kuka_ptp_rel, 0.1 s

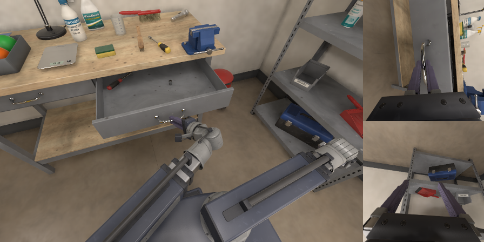R joints 84 4 8 0 -50 0, 108 -733 716, 7 -64 -77, 99 10 0, 80. L joints -61 14 24 -65 -85 -13, 460 -128 798, 83 36 -42, 46 -1 89, 11. Torso joints 409. Camera 30 -26 1353, 58 -20 -79, -32 -95 0

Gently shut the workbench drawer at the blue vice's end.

L: PTP_REL {A1 1.10, A2 2.3, A3 2.3, A4 0.06, A5 1.00, A6 -0.48}
L: GRIP(5.8)
